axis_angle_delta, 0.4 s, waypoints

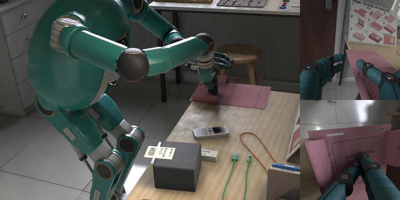R 515 2 17, 0 36 -93, 0 93 36, 0, tips 0 21 144, 12 23 158, -12 22 157. L 537 154 63, 96 -22 -19, -19 -97 13, 26, tips 0 22 146, 12 -21 146, -12 -21 147. Base. Camera 915 -1310 725, -39 79 -47, 91 41 -8

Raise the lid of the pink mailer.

right position: 0.0 -0.1 -0.6; rotation: -0.94 0.30 0.15 0.9; thumb: 0.0 1.4 -1.0; index: 0.0 -0.9 -0.1; middle: 0.0 -1.2 -0.2
left position: 2.4 2.8 -0.3; rotation: -0.74 -0.10 -0.66 16.5; gripper: 2.5; index: 0.0 0.0 0.0; middle: 0.0 0.0 0.0
base: -0.1 0.0 0.0
